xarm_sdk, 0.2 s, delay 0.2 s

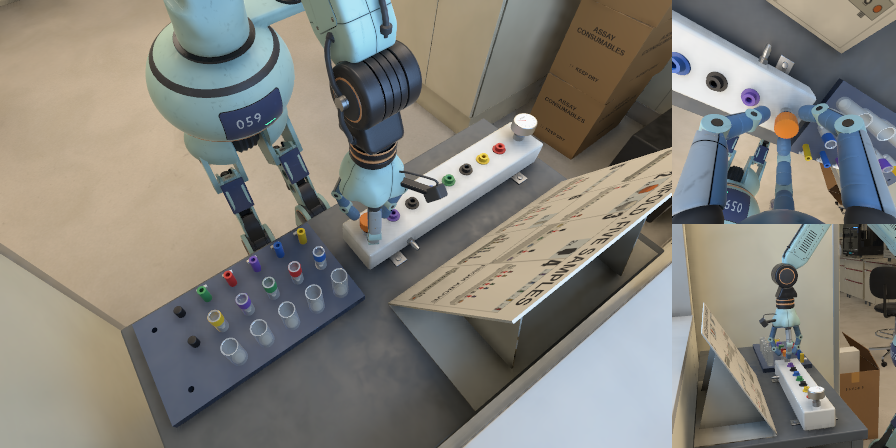R 469 15 72, 0 0 -100, -2 -100 0, 38, tips 0 -26 146, 24 14 147, -24 13 146. Base. Camera 746 -203 592, -48 27 -83, 56 83 -5
arm.set_servo_cartesian([469.3, 15.0, 72.1, 179.9, -0.2, -1.2])
arm.set_gripper_position(227)
arm.move_thumb(0.0, -26.4, 146.4)
arm.move_index(23.7, 13.7, 146.9)
arm.move_middle(-23.6, 13.5, 146.3)
base.move(0.0, 0.0, 0.0)

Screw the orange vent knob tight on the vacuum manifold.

arm.set_servo_cartesian([466.6, 13.9, 72.2, 179.8, -0.2, 49.5])
arm.set_gripper_position(230)
arm.move_thumb(0.0, -26.6, 146.5)
arm.move_index(23.5, 13.7, 147.0)
arm.move_middle(-24.1, 12.9, 145.8)
